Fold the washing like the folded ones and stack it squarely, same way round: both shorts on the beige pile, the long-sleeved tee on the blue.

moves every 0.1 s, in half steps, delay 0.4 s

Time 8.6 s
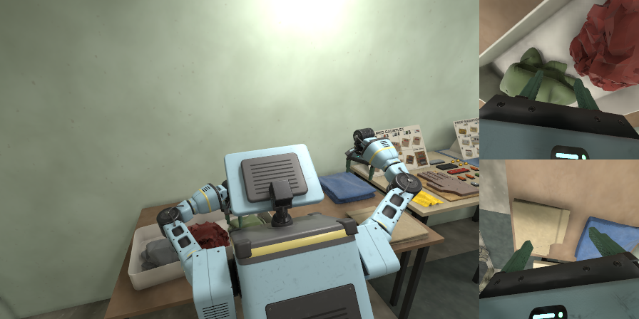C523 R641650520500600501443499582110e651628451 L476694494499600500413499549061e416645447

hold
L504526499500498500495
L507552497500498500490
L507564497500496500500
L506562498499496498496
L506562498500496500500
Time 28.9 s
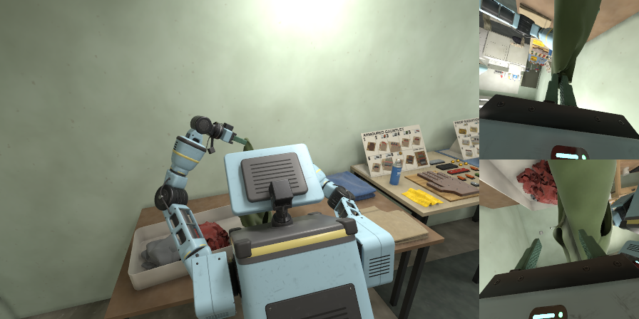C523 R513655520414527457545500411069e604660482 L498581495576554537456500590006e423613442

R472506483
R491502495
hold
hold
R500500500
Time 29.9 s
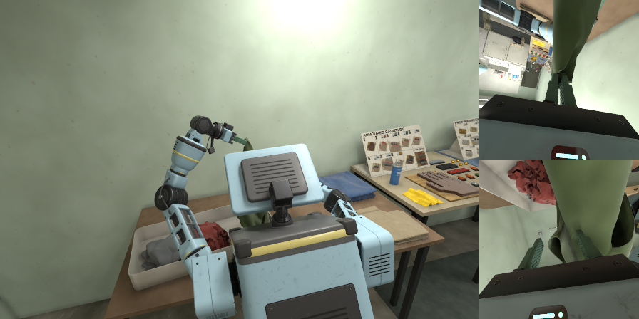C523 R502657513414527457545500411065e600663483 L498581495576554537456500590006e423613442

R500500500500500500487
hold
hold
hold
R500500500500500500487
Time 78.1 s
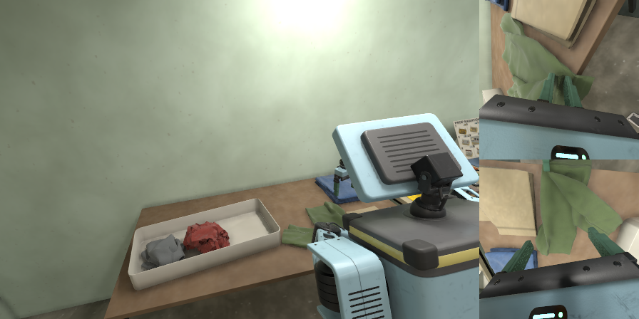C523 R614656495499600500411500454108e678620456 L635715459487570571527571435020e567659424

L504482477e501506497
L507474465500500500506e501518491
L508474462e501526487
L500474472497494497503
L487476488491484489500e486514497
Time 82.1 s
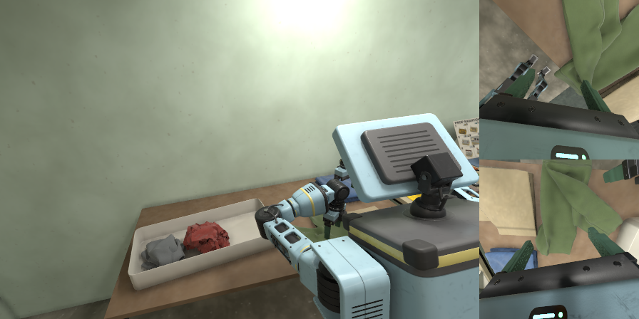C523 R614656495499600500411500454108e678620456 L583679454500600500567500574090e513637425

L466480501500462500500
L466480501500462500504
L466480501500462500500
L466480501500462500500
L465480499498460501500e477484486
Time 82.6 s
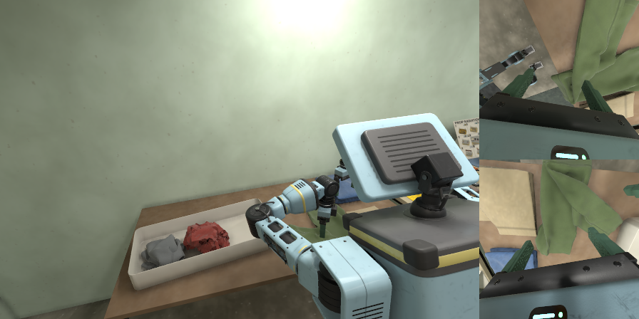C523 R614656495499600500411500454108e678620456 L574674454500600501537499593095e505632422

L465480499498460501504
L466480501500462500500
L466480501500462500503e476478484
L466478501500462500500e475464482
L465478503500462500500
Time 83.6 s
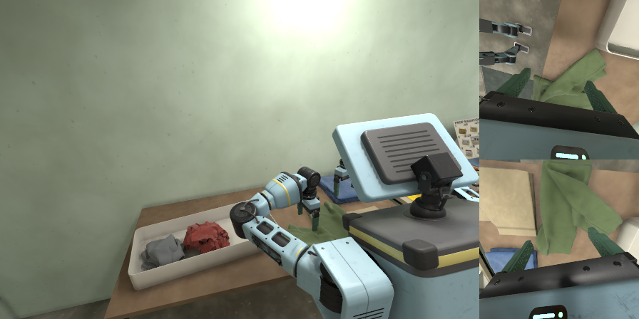C523 R614656494499600500411500454108e678620456 L555663454500600500466500594106e492623413

hold
hold
B501500500
B509499500
B522498501
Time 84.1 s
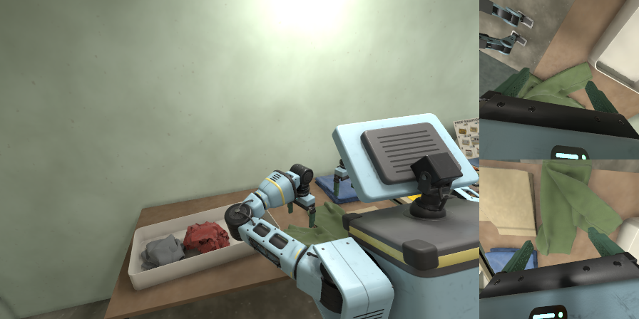C523 R614656495499600500411500454108e678620456 L550660454500600501447499585110e489622411

B538496501
B550495501
B556494501
B555494502
L499498498 B550495502
B539496501
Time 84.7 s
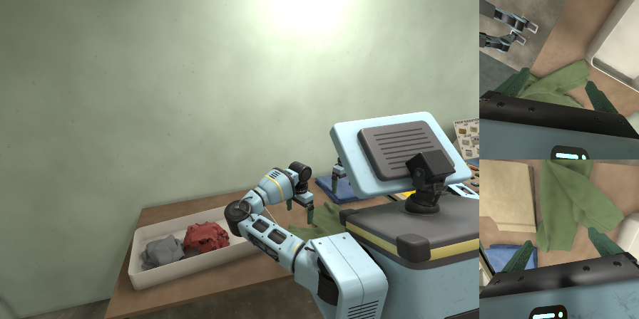C523 R613656505499600501411500454108e676620470 L549659465500600501447499585110e488622425

B525498501
hold
hold
hold
hold
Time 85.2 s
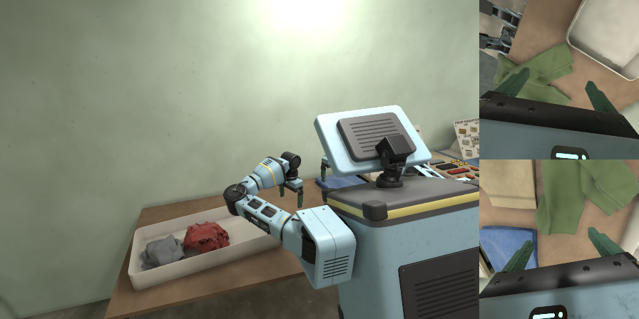C523 R610657533499600500411499454108e674620494 L546660492500600500447500585110e485622448

hold
hold
hold
hold
hold
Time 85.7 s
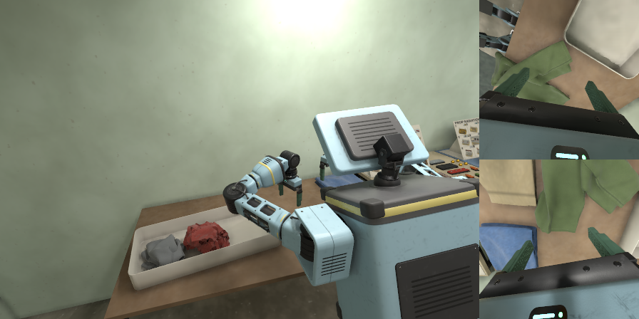C523 R609656532499600500412500453108e674620494 L546659492500600501447499585110e485622447

hold
R506516509500486500496 L512514519506500498492
R510532515500472500491 L525528535510502498484
R516540517500466500500 L532536543512504497500
R518540519500466500493 L532534543514502497492
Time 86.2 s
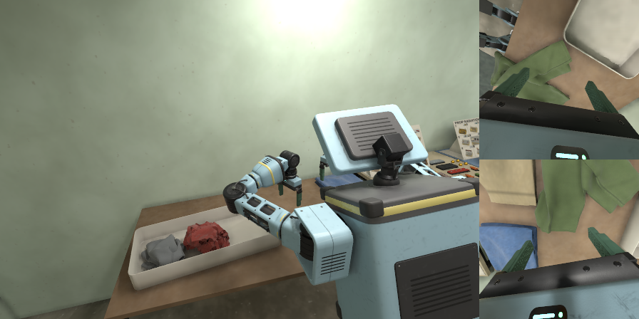C523 R609656533499600500412500453108e674620494 L546660492500600501447499585110e485622448

R516540517500466500500 L533536539514502497500
R515538516500466500495 L533536539514502497492
R514538514500466500500 L534538540514502497500
R513538516500466500493 L534536542514502497492
R515540516500468500500 L534536542514504497500
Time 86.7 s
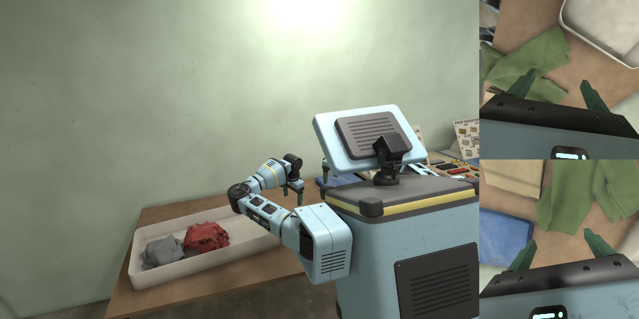C523 R613665537499600500427499432092e676625494 L553667501502599510448493585086e490627452

R515540516500468500495 L535534544514504497492
R515538516500466500500 L532534543514502497500
R516538517501466502493 L532534541514502497492
R516538517503466501500e506510500 L532536541512502497500e525514514
R515540516502466499494 L534536540512502497492
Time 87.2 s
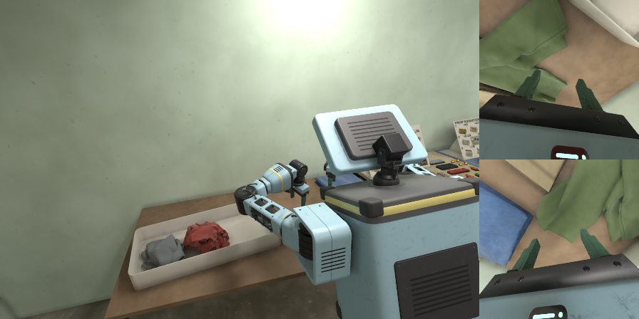C523 R617675541499600499451499413075e677630494 L562677512506597522450484585064e497633457

R515540516500466500500 L534532540514502497500
R515540516500468500494 L531532539514502497492
R513538516500468500500 L531534539514502497500
R512538514500466500494 L533534539514502497492
R512538514500466500500 L531534539514502497500
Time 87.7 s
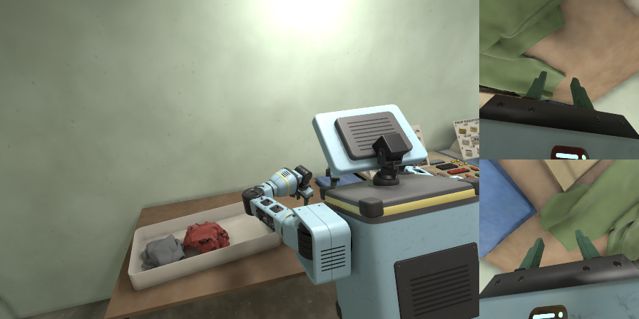C523 R621686545499600500481500402062e678634494 L571686524509594532451476584046e505638461

R512534514500468500500 L528532536514502497500
R508522510500480500500 L518520523
hold
hold
hold
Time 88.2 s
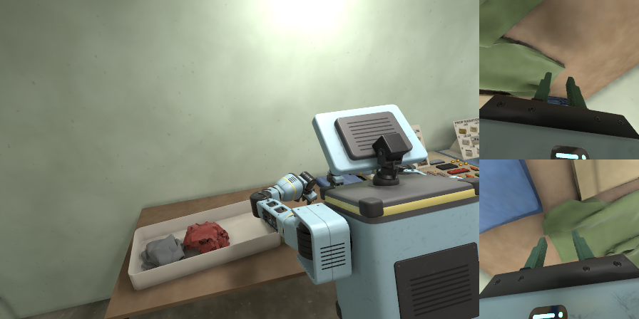C523 R624696549499600499512499401050e677638493 L579696534512589543452467581030e513644463

hold
hold
R504520500500500500503 L513520512500500500497
R508538499 L527540524500500500494
R511550500500500500497 L533552528
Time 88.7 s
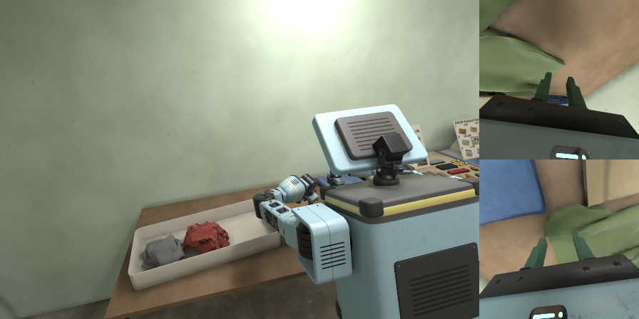C523 R625698550499600499518499402050e677638493 L581697536513588545452466581030e514645463

R512546502500500500493 L530550527500500500496
R512546502e499516496 L531550524
R508548503 L529550523
R505546502 L519544514
R502544499 L506538504
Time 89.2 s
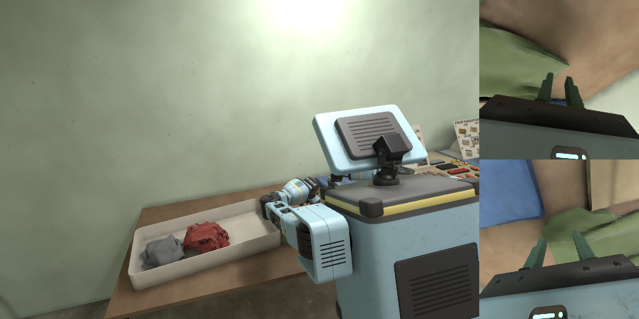C523 R627707550499600499518499402046e677643492 L587707541513588545452466581020e524649465

R501542497 L498530501
R499540498 L497528499e506506498
R502526499 L500518500
hold
hold
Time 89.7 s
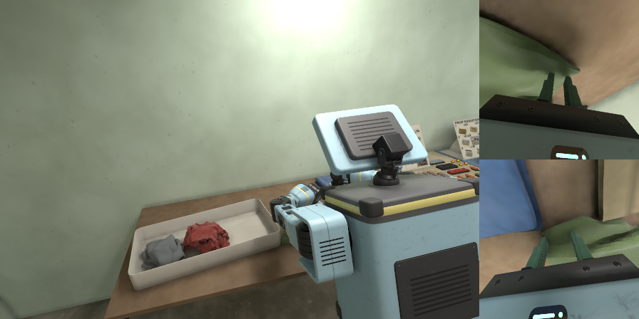C523 R628719550500600499518499402046e675648491 L591718544513588545452466581020e532655465

hold
R500504500500500500494
hold
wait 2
R501504502500500500493
hold
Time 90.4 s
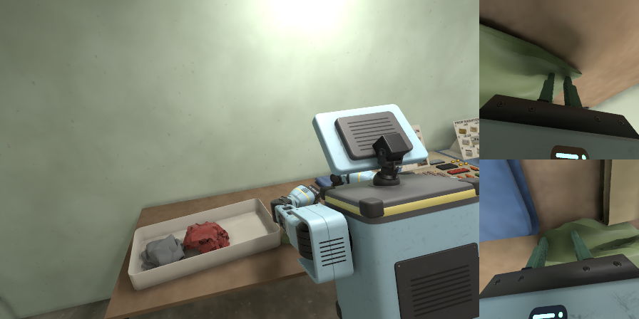C523 R628722550499600499518499402040e674650491 L591719544513588545452466581019e533654465

hold
hold
R501504502500500500493
hold
hold
hold
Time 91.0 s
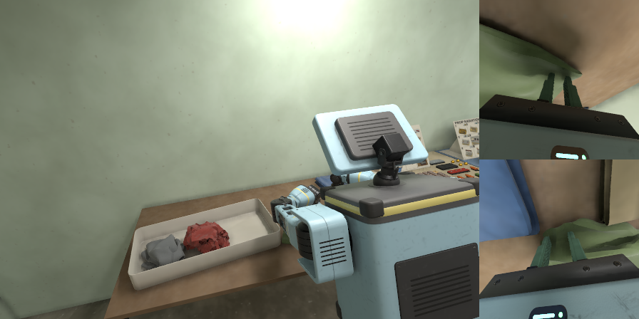C523 R628722550499600499518500402034e674650491 L591719544513588545452466581019e533654465

R502504499500500500492
hold
hold
hold
R501504502500500500493
hold
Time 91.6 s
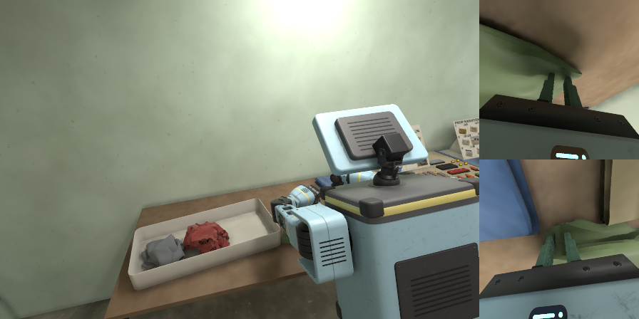C523 R629722550499600500518500402020e675650491 L591719544513588545452466581019e533654465

hold
hold
R500504500499500498495
hold
hold
hold
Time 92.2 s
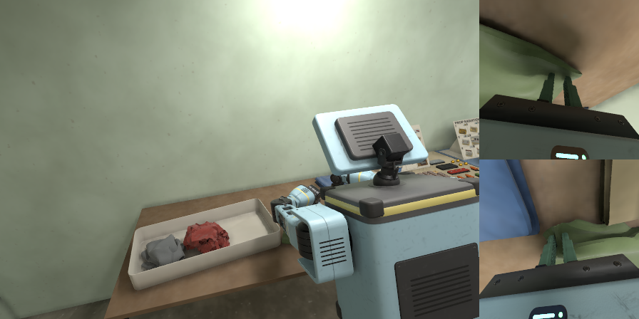C523 R629722550499600500518500402014e675650491 L591719544513588545452466581019e533654465

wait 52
R507484501
R512464504
R516452507500500500495
R516454507
R522468506
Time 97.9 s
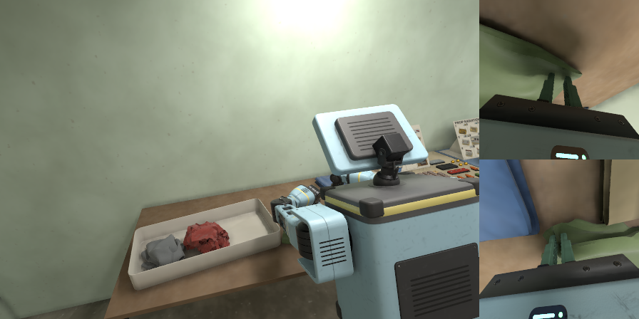C523 R629722550500600500518500402009e675649491 L591719544513588545452466581019e533654465

R526482507
R533492506e523488499
R533492506
R535492507
R535492507500502500500
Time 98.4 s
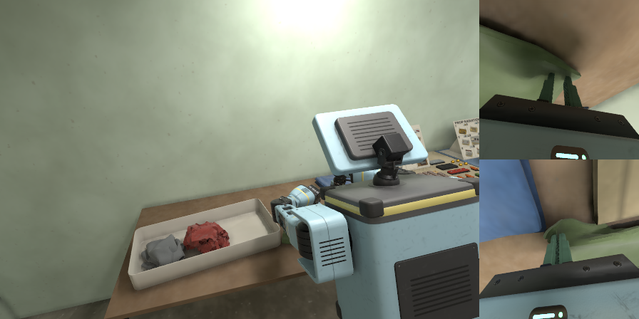C523 R633711551500600500518500402003e681645491 L591719544513588545452466581020e533654465

R524494506
hold
L491510499499500503500
hold
hold
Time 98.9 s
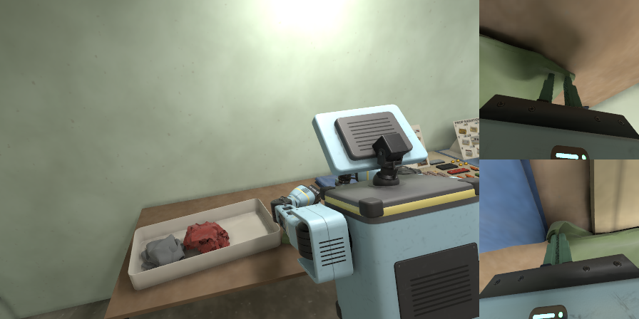C523 R640710552498600499518499402003e686643491 L592719544514588546452466581020e533655465

R509500505
R504502505 L487510499
R493510503 L478508498
R483516500 L469508497
R476518499 L466508496
R473520498 L470508495
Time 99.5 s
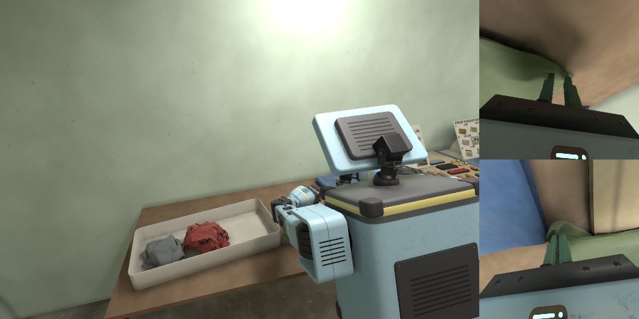C523 R640710552498600499518499402003e685643491 L592719545515588546452466581020e532655465

R473520498 L470508495
R471520497 L470508495
R471520499 L470508495
R471522499 L471508497
R473520498 L471508497
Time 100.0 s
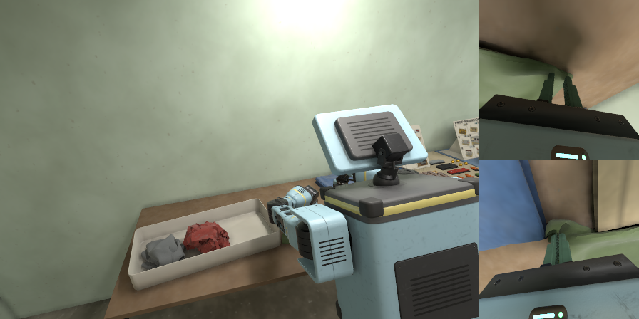C523 R635714551499600499518499402003e680646491 L586719544514588546452466581020e527655464

R475518497 L475506497
hold
hold
hold
hold
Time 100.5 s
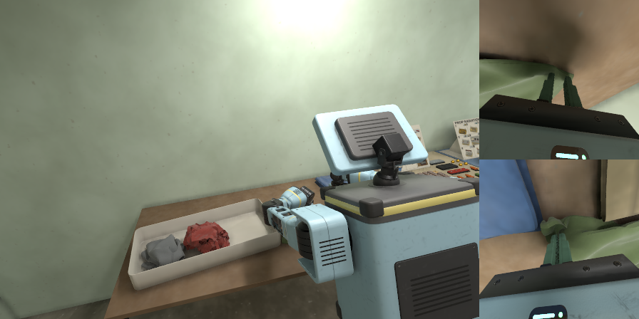C523 R627719551499600499518499402003e673648491 L580719543514588545452466581020e521655463

hold
R498500501500500500514 L496504500
R500500500500500500524 L496500500
R500498500 L498496501
R501498502500500500537 L498492501
L500490500
